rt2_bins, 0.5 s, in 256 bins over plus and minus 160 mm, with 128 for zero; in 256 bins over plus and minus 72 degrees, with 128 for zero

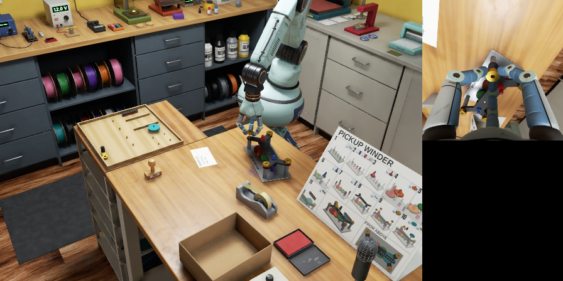R -16 -479 899, 0 0 -100, 72 69 0, 20, tips 0 -18 146, 16 9 146, -16 9 146. Base. Camera 533 -1814 1824, -40 73 -56, 88 48 1

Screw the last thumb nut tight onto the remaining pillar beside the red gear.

0 127 129 123 128 128 128 246 128 128 128 128 128 128 128 128 128 128 128 128
